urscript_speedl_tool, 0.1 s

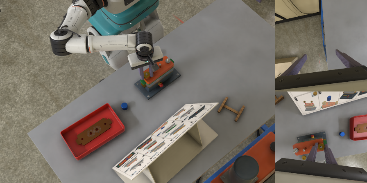R -48 1523 814, 0 100 0, -95 0 -31, 29. L 511 1503 1215, 0 100 0, -76 0 -65, 128. Base. Camera 2562, -5 90 43, 100 6 0

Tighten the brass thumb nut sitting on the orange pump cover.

speedl(in_tool([-0.010, -0.008, -0.020, 0.00, 0.00, 0.00]), a=5) # right
rq_move(253) # right
speedl(in_tool([0.000, 0.000, 0.000, 0.00, 0.00, 0.00]), a=5) # left
rq_move(0) # left
set_base([0.000, 0.000, 0.00])
